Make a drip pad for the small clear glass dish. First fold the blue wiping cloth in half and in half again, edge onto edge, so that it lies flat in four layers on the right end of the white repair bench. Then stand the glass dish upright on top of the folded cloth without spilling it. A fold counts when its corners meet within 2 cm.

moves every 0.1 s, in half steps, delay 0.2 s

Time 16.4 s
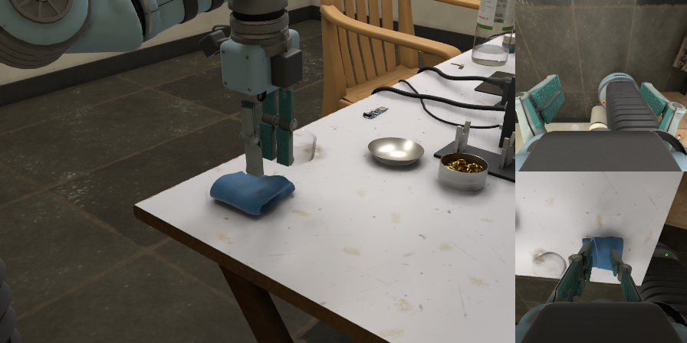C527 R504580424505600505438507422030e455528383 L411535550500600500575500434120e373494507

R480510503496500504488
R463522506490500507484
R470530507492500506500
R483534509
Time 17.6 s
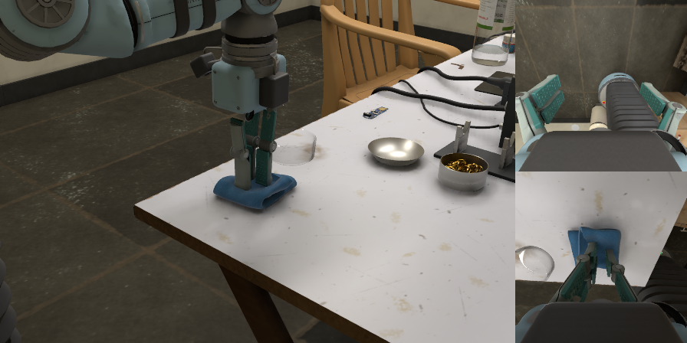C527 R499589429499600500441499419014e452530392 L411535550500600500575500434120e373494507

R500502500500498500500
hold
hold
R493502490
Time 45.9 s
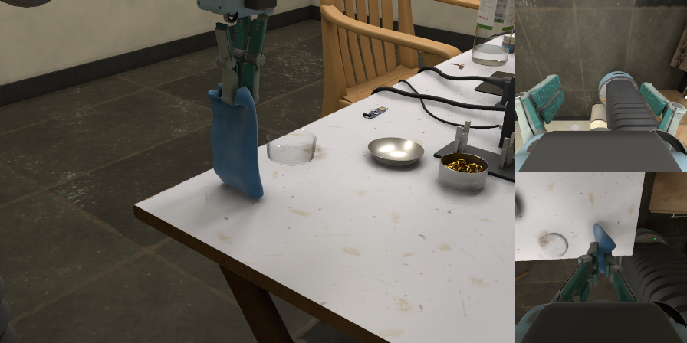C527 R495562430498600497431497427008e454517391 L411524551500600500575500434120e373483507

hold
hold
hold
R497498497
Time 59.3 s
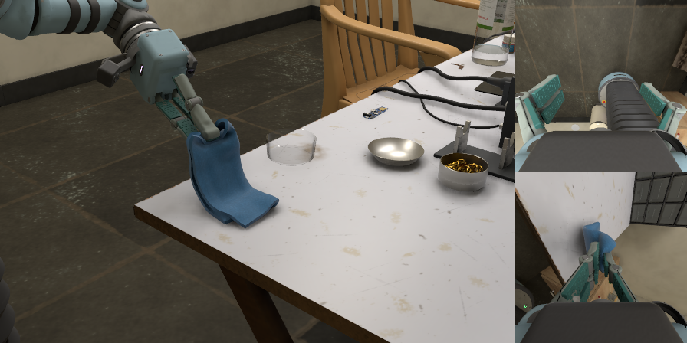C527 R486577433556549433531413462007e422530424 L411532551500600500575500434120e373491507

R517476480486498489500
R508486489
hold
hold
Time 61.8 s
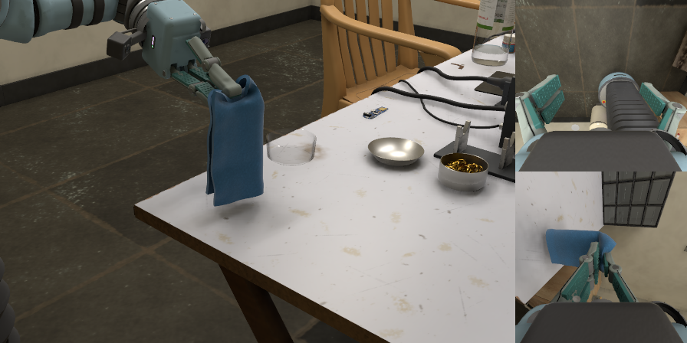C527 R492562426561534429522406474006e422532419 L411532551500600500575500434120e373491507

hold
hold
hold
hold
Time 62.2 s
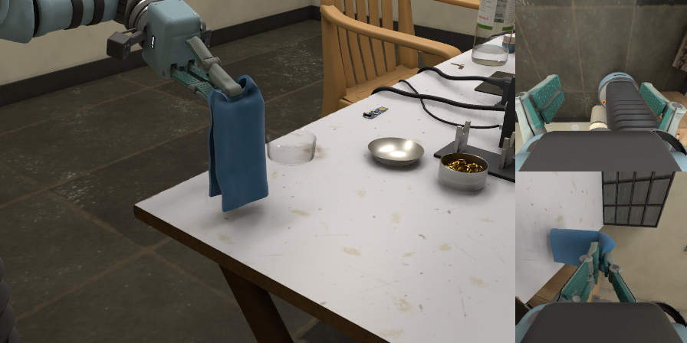C527 R492562426561534429522406474006e422532419 L411532551500600500575500434120e373491507

hold
hold
hold
hold
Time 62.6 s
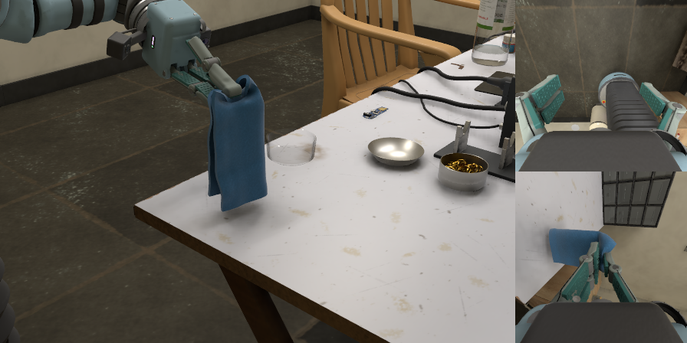C527 R492562426561534429522406474006e422532419 L411532551500600500575500434120e373491507

hold
hold
hold
hold
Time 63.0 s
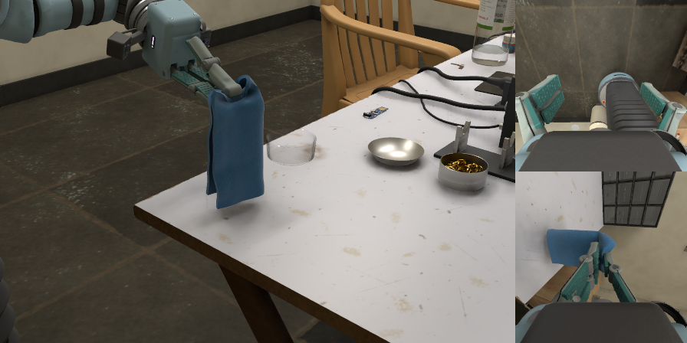C527 R492562426561534429522406474006e422532419 L411532551500600500575500434120e373491507

hold
hold
hold
hold
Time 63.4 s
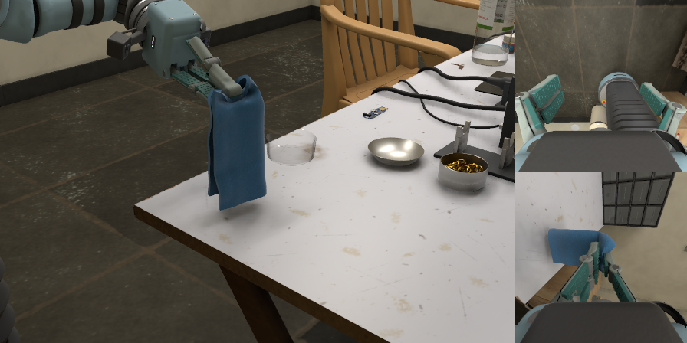C527 R492562426561534429522406474006e422532419 L411532551500600500575500434120e373491507

hold
hold
hold
hold
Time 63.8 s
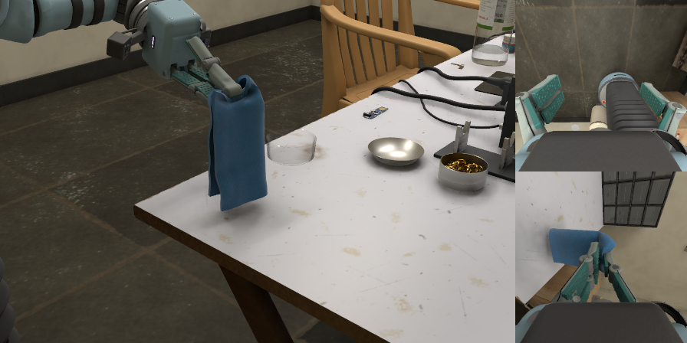C527 R492562426561534429522406474006e422532419 L411532551500600500575500434120e373491507

R513502484500498500500
R528504469500496500500
R536504460499496499500
R535506461500496500500
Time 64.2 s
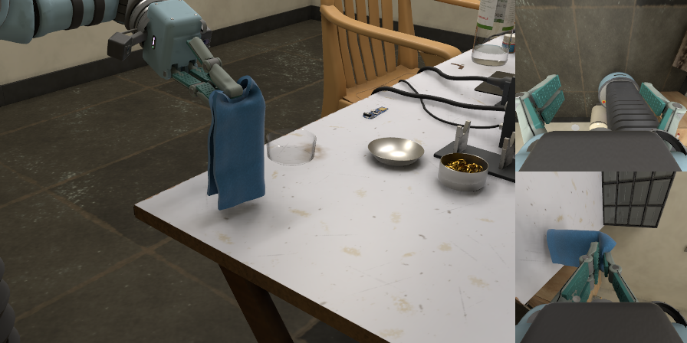C527 R493562425562534429522406474006e423533418 L411532551500600500575500434120e373491507

R527514470500496500500
R514524483
R497524500
R486522514
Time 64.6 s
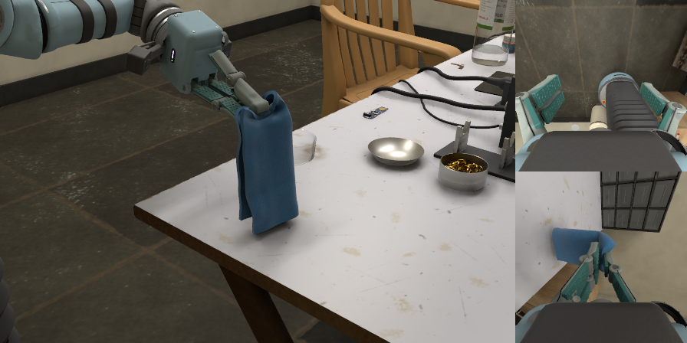C527 R501564417564534431523406475006e426535411 L411532550500600500575500434120e373491507

R482518521
R480514523
R478514523
R479514521
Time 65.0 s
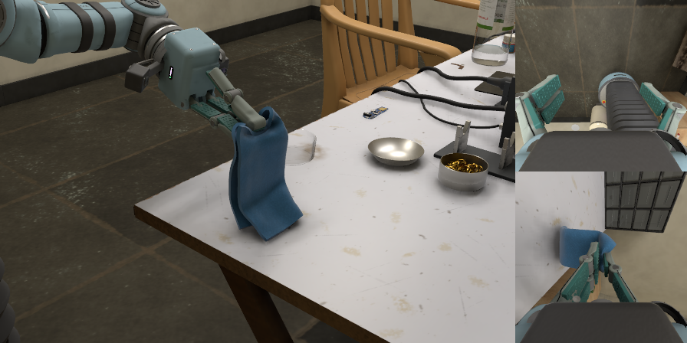C527 R499569419564533431522406475006e426534413 L411532551500600500575500434120e373491507

R479514521
R480514523
R480514523
R479516521
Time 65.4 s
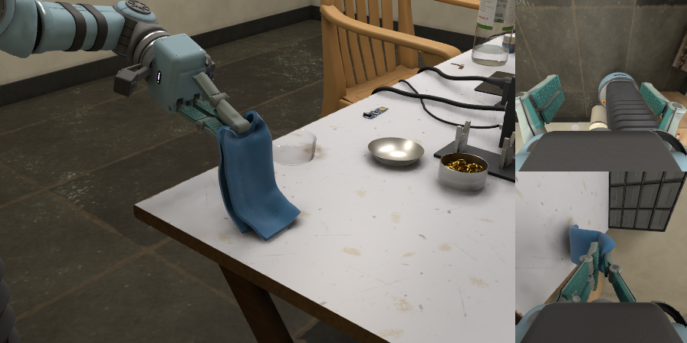C527 R494572424564533431522406475006e424533418 L411532551500600500575500434120e373491507

R480514523
R480514523
R480516523503500503500
R482520521506500506500
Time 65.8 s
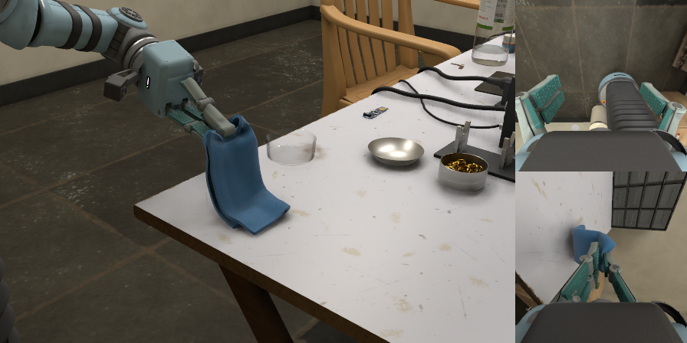C527 R490575429564533431522406475006e424530423 L411532551500600500575500434120e373491507

R482524519510500510500
R483526517513500513500
R486526514513500513500
R490522513511500511500
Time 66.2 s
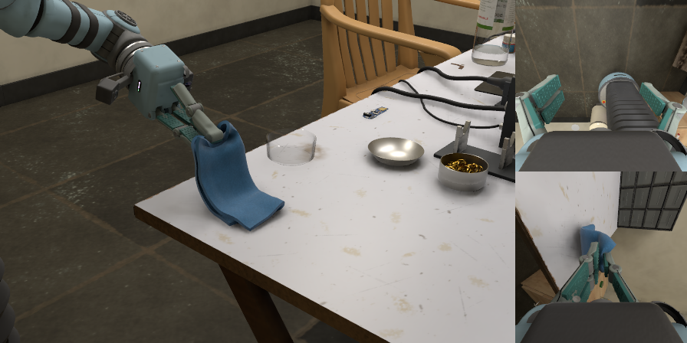C527 R486580433563538432525407472006e425526428 L411532551500600500575500434120e373491507

R494514509
R500504503504500501500
R500502500
R500500500501500501500
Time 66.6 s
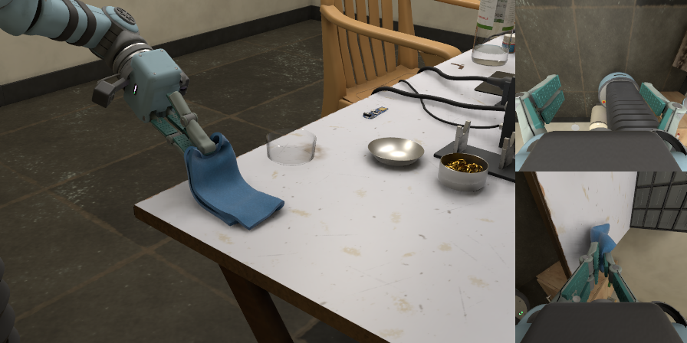C527 R483584436560547435532412465006e425526428 L411532551500600500575500434120e373491507

hold
hold
R510484490506498506500
R518466479513496513500
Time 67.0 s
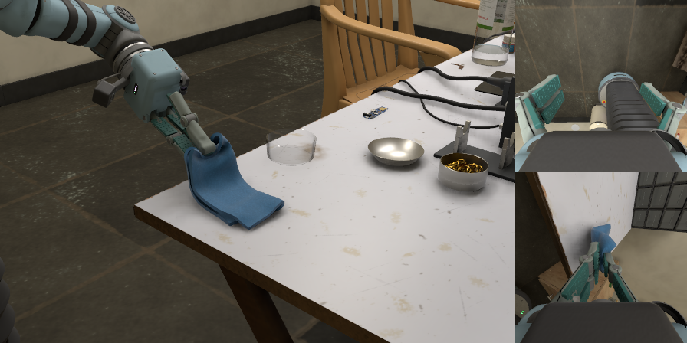C527 R483584436559548436532412464006e424527427 L411532551500600500575500434120e373491507

R527450467519496518500
R532442461520496520500
R538444459520496520500
R542450460520496520500
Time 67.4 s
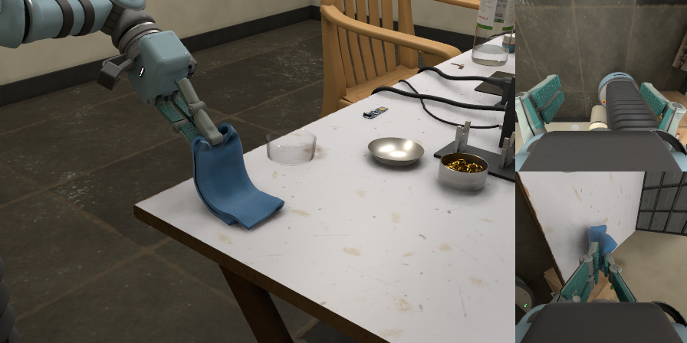C527 R487578433556559442541419457006e420534418 L411532551500600500575500434120e373491507

R546460459517498520500
R550468457517500520500
R550474457517500520500
R548474457519500521500
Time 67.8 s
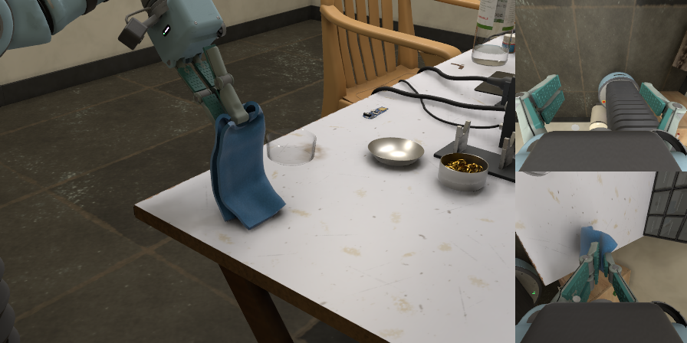C527 R495567424547576455554435447006e429536406 L411532551500600500575500434120e373491507

R549474456521500521500
R545480460520500520500
R534500469519500518500
R521518481516500515500
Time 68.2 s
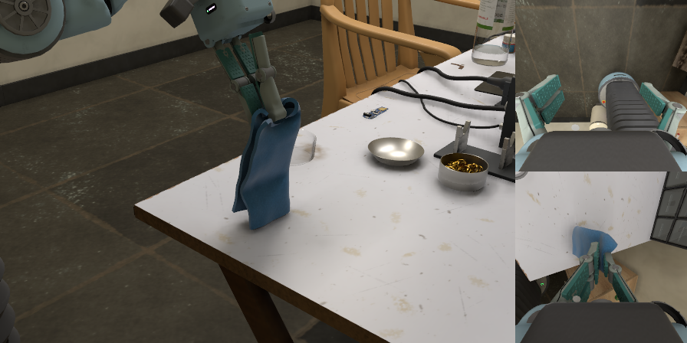C527 R506562415535587466563452439006e447530392 L411532551500600500575500434120e373491507

R499528501509500508500
R479530519
R471530524500500497500
R469530526499500496500
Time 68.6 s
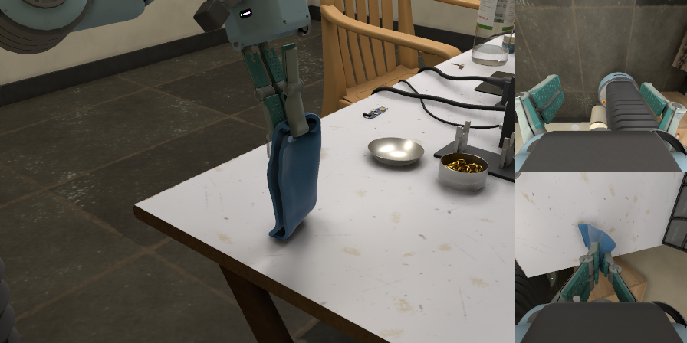C527 R510565411525594475567465435006e454526384 L411532550500600500575500434120e373491507

R469532526496500496500
R471534527494500494500
R469534526493500493500
R468534527493500493500
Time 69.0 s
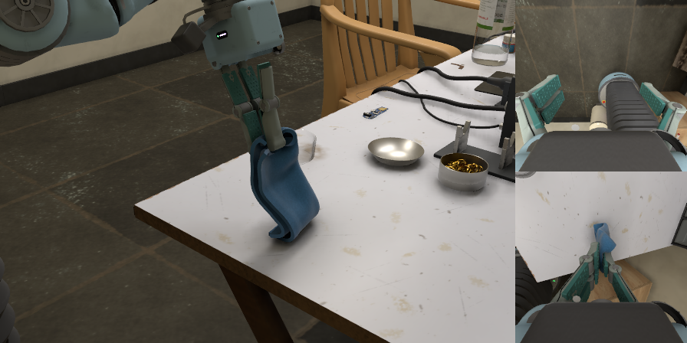C527 R504571416527593474566462435006e447531389 L411532551500600500575500434120e373491507

R468532527493500490500
R471530527491500489500
R473530524490500487500
R476530521489500489500
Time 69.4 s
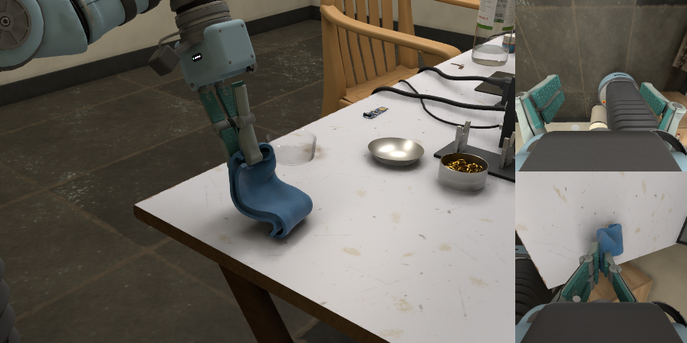C527 R498579422532589469564455437006e438535397 L411532551500600500575500434120e373491507

R475528520487498487500
R475524520489498486500
R478522520489500486500
R482518516490500490500
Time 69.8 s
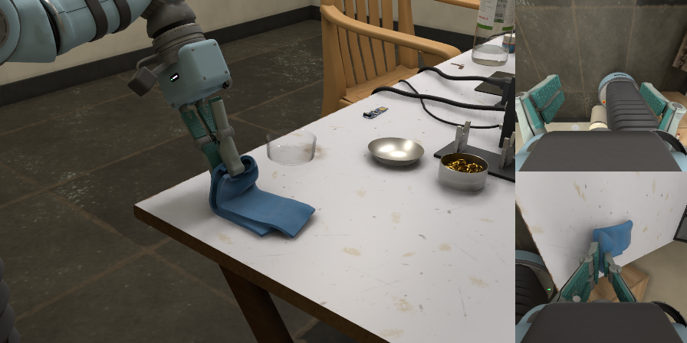C527 R492586427540583461559444442006e429536405 L411532551500600500575500434120e373491507

R490510510494498494500
hold
hold
hold
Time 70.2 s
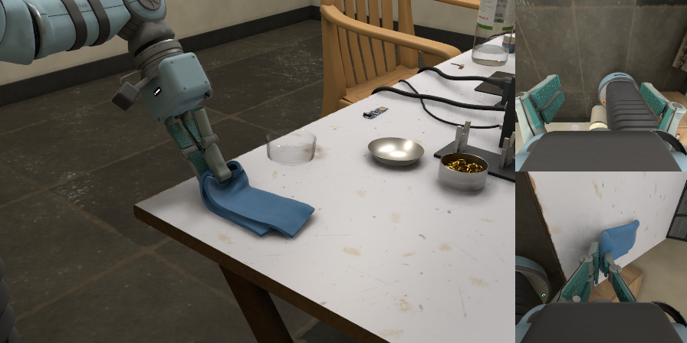C527 R488589430546576455555436447006e424536410 L411532551500600500575500434120e373491507

hold
R499496499499500499510
R500492497499502499526
R500490500500502500500
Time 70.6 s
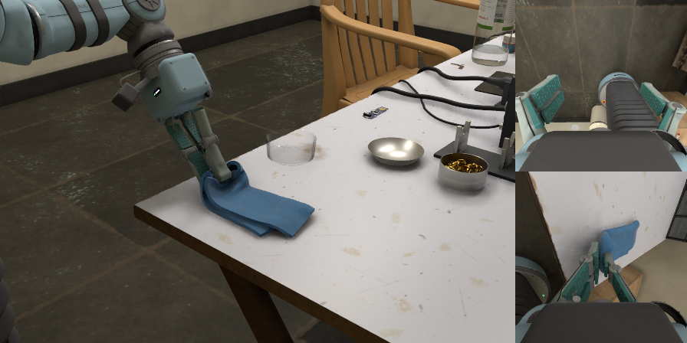C527 R488589430546577455555436447006e424536410 L411532551500600500575500434120e373491507

R497490503501500501520
R485492513504500504500
R473494521506500506500
R469494520509500508500
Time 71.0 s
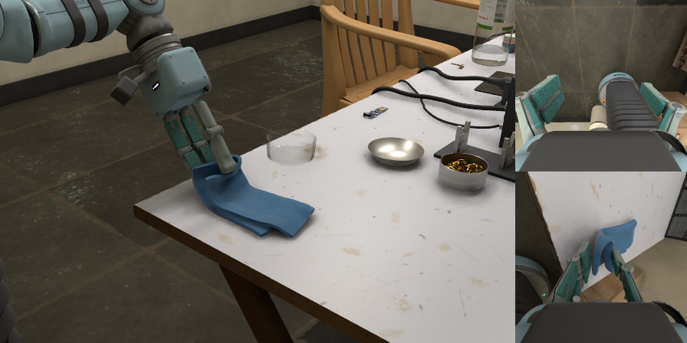C527 R488587431546577456555436446035e424536410 L411532551500600500575500434120e373491507

R472490512511500511504
R479484496516500518500
R486480483520500522500
R491482475523502525500
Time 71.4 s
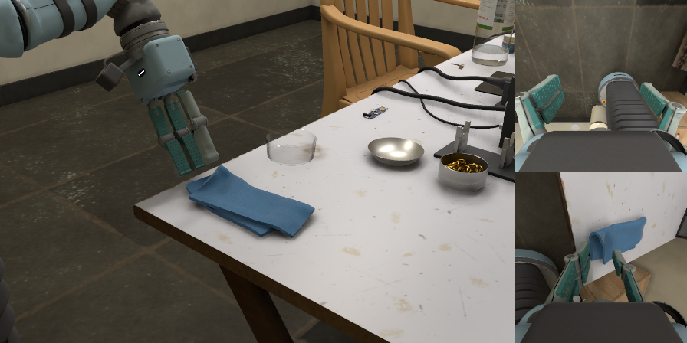C527 R481585435540584462560445441039e420537410 L411532551500600500575500434120e373491507

R493488473524502527500
R495494473524500527500
R500496475524500527500
R500498475521500527500
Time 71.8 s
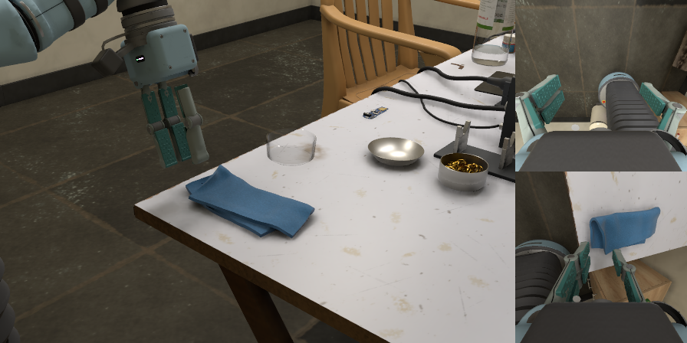C527 R479582430523595479568469433039e425539399 L411532551500600500575500434120e373491507

R498498476521500527500
R500500480519500521500
R500498486514500514500
R500498492509500508500
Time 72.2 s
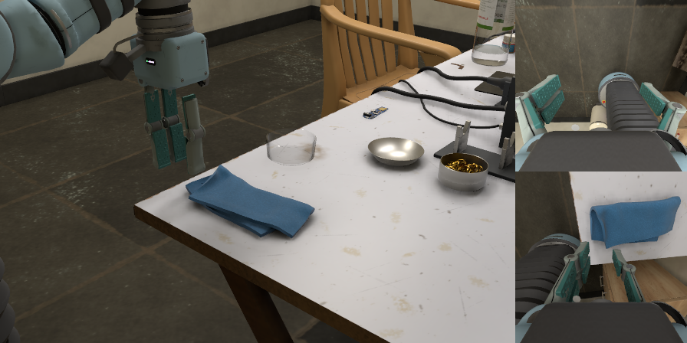C527 R479581425506600495572492431039e436537384 L411532551500600500575500434120e373491507

hold
hold
hold
R500510503501510501497
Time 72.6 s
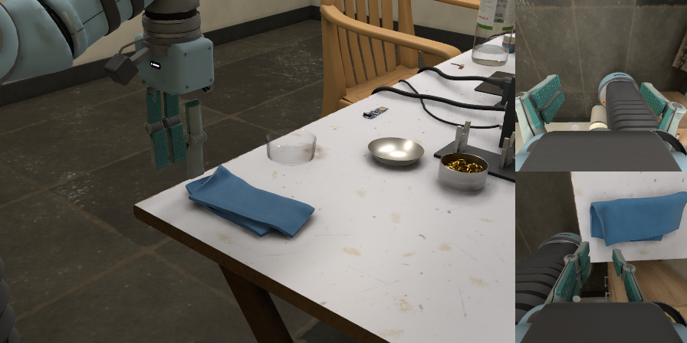C527 R479581423501600500572499431039e440535378 L411532551500600500575500434120e373491507

R500520503501520501500
R500528503501524501494
R499530504503524503500
R499528504501516501500
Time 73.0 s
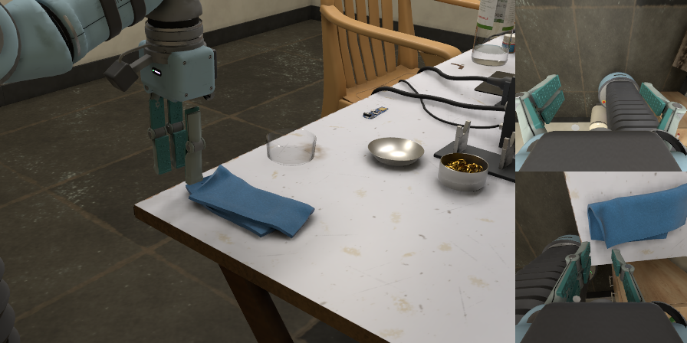C527 R479584424500600501565501424034e440535378 L411532551500600500575500434120e373491507

R500524500501506499500
R500522500
R499520499
R499512499
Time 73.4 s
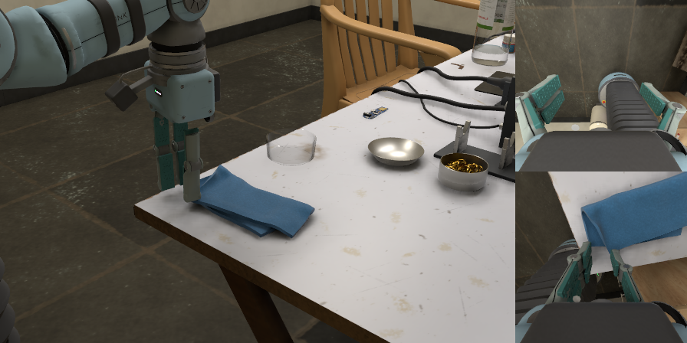C527 R479590424499600502557502418032e438536380 L411532551500600500575500434120e373491507

hold
hold
R500506500
R500506500500500503496
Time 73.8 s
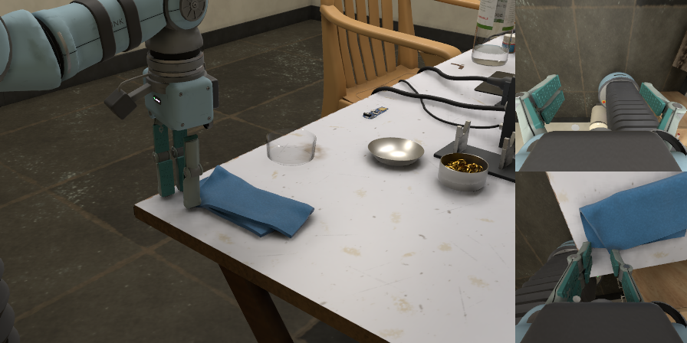C527 R479592424500600502557502418032e438536380 L411532551500600500575500434120e373491507

R499506501
R497506503501500501492
hold
R497506503500500503496
R496506504
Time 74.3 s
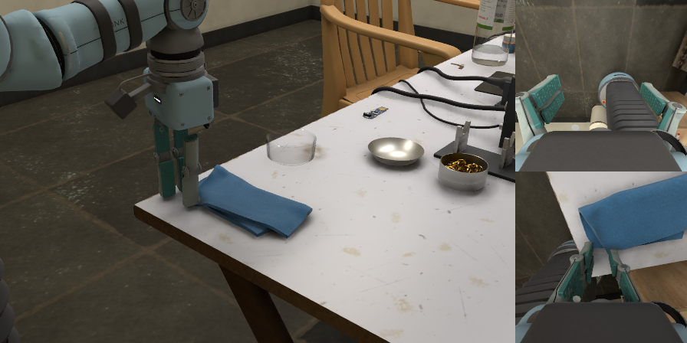C527 R479592425500600502557502418025e437536380 L411532550500600500575500434120e373491507

R496506504500500500496
R496506504
R496506504501500501496
R496506504
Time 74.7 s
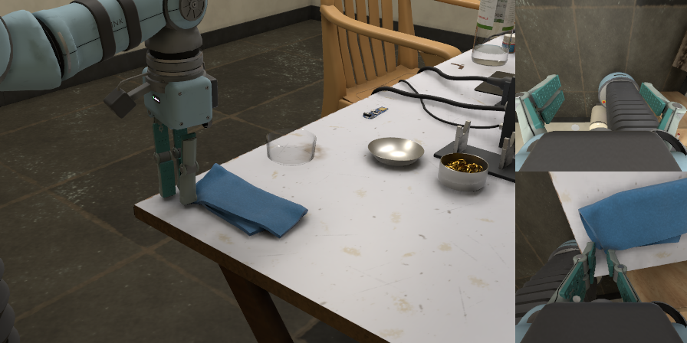C527 R478592425500600502557502418018e437536381 L411532551500600500575500434120e373491507

R497506503500500503497
R497506503
hold
hold
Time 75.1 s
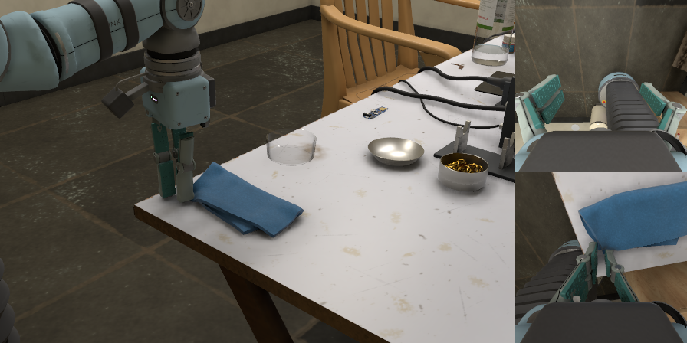C527 R478592426500600502557502418011e437537381 L411532550500600500575500434120e373491507

hold
R500488500500500500504
R503472497500498500520
R506470489499494501500
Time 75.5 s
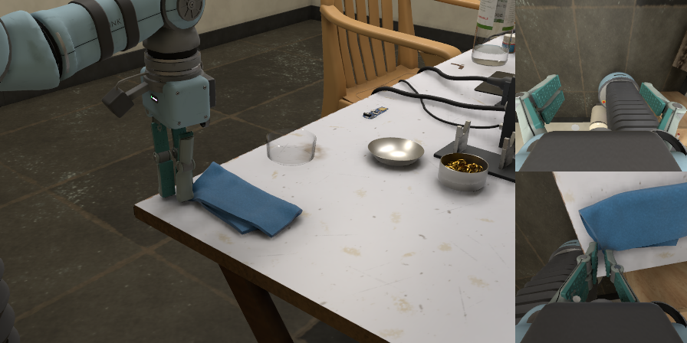C527 R477592426499600502557502418011e437537381 L411532550500600500575500434120e373491507

R511476480499490501530
R517482472500488500500
R519488466499486499537
R519490463497484500500
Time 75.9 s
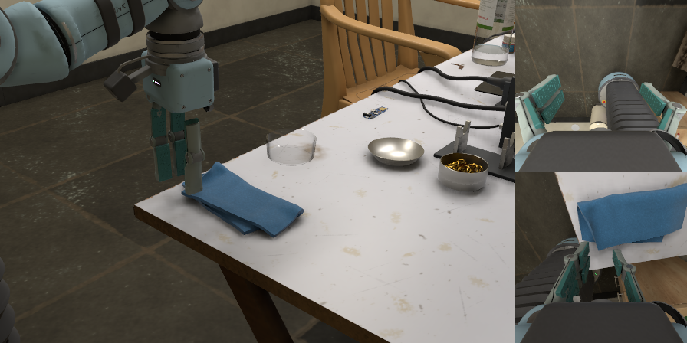C527 R479586423500600502561502421047e439535378 L411532551500600500575500434120e373491507

R519492466497484500522
R514494474499488499500
R508496483499492499500
R504498490
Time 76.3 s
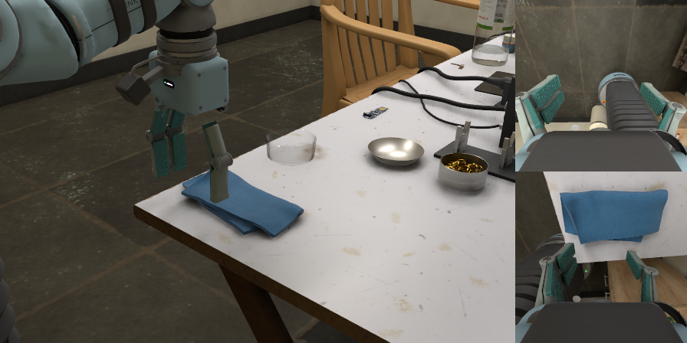C527 R483584416500600501570500428086e443532371 L411532551500600500575500434120e373491507

hold
hold
hold
R504510501500492500503
R510520501500484500505
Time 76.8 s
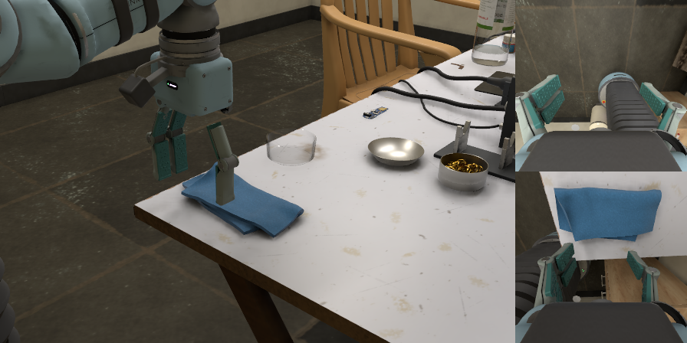C527 R484584414500600500571500430086e444531369 L411532551500600500575500434120e373491507

R511526500500482500500
R510528501500482500500
R507526501500488497500
R503524500500496497500
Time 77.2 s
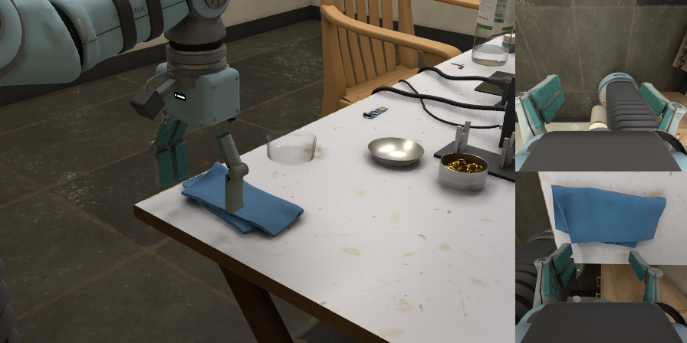C527 R486588414500600500578500437091e444531371 L411532551500600500575500434120e373491507

R500520500
R500516500
R500510500
hold
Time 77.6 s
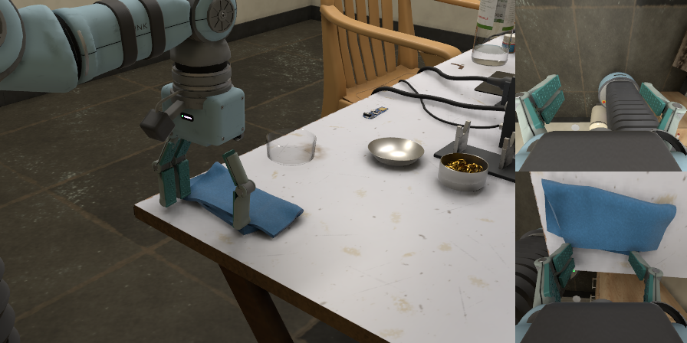C527 R487593414500600500581500441091e443532373 L411532551500600500575500434120e373491507

hold
R501508499500500500503
R503508497500500500507
R504510496
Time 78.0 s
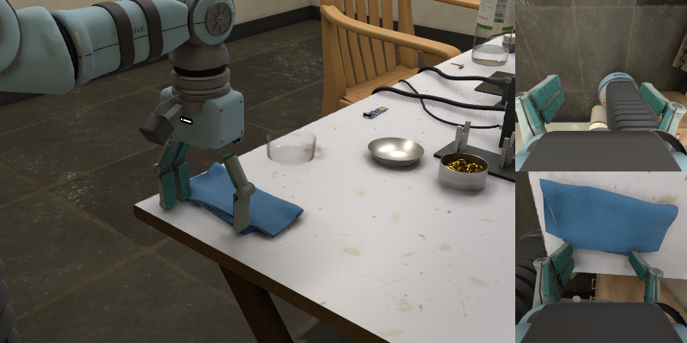C527 R487594414501600500581499441092e443533373 L411532551500600500575500434120e373491507

R504508496499500501505
R506506494499500501500
R504506496500500500504
R504506496
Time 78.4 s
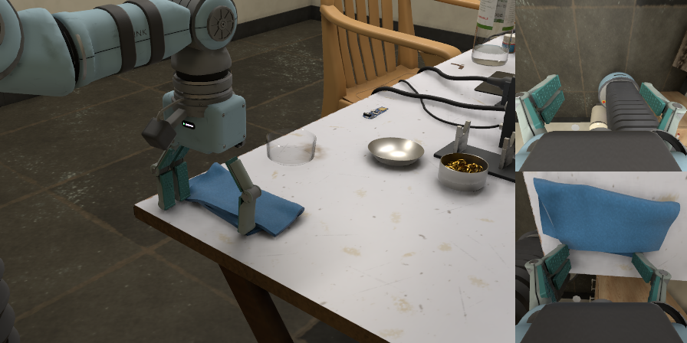C527 R488595414501600500581499441104e443532373 L411532551500600500575500434120e373491507

R504506496500500500505
R504506496
R504504499
hold
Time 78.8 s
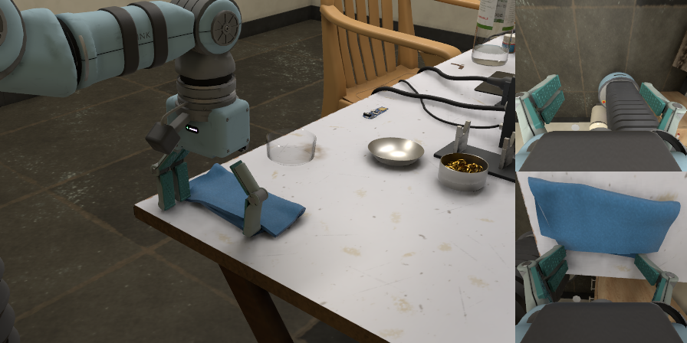C527 R489596413500600500581500442113e444532373 L411532551500600500575500434120e373491507

R501504499
hold
hold
R501486499
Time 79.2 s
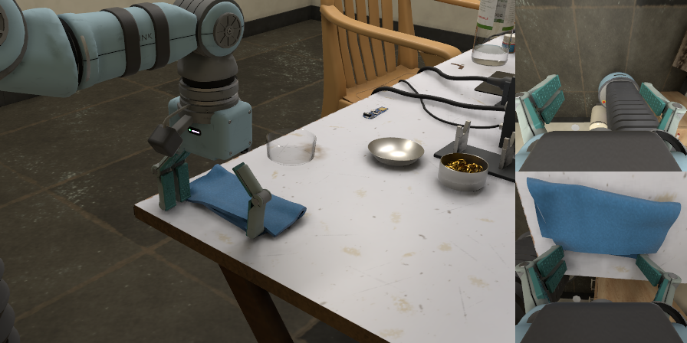C527 R489596413500600501581500442114e444532373 L411532551500600500575500434120e373491507

R500470500499500499490
R494464503499500499490
R489462506499500501490
R489468509499500501486
